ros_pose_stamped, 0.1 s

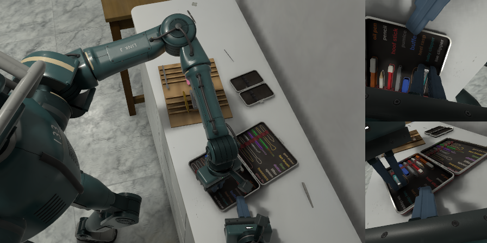R 536 100 818, -19 90 -39, 98 21 1, 0. L 465 137 814, 3 -3 -100, -75 -66 0, 9. Base. Camera 422 -244 1747, -8 52 -85, 99 16 1
right_pose: {position: {x: 0.5360, y: 0.0997, z: 0.8177}, orientation: {x: -0.523, y: -0.650, z: -0.350, w: 0.426}}
right_gripper: {position: 0.0000}
left_pose: {position: {x: 0.4653, y: 0.1365, z: 0.8141}, orientation: {x: 0.910, y: -0.415, z: 0.019, w: 0.007}}
left_gripper: {position: 0.0091}
base: {forward: 0.0000, left: 0.0000, turn_left: 0.000}

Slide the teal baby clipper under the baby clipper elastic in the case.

right_pose: {position: {x: 0.5354, y: 0.0991, z: 0.8120}, orientation: {x: -0.525, y: -0.653, z: -0.345, w: 0.423}}
right_gripper: {position: 0.0002}
left_pose: {position: {x: 0.4625, y: 0.1416, z: 0.8091}, orientation: {x: 0.920, y: -0.391, z: 0.014, w: 0.011}}
left_gripper: {position: 0.0000}
base: {forward: -0.0001, left: 0.0000, turn_left: 0.000}
